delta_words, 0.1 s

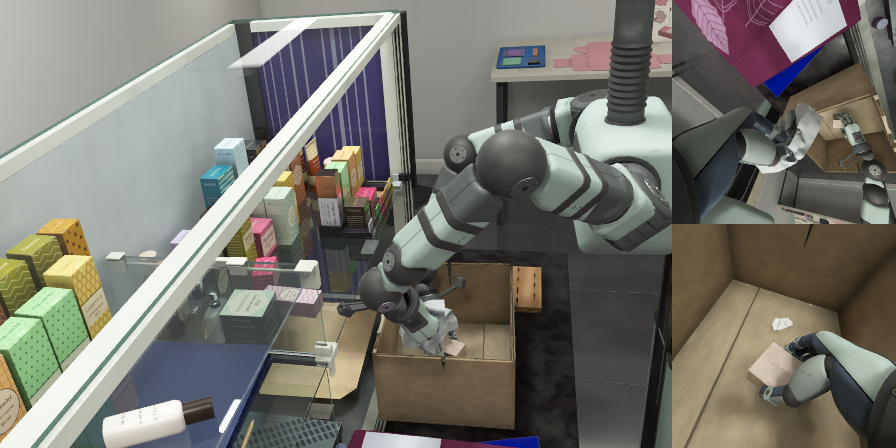R 158 1054 1299, 49 87 -4, -50 24 -83, 46, tips 12 11 104, 18 70 105, 3 70 105, -11 70 102. L 67 736 1012, 16 36 92, -48 -79 39, 0, tips 7 -40 102, 18 -38 104, 3 -47 109, -10 -38 103. Base. Camera 1093, -5 46 88, 99 11 0

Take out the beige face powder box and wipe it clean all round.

R right 0 close 15t500518497i499489499m500495499r500497500 L right 0 tipaway 0t509476486i498515492m502517490r500500500 B500500500
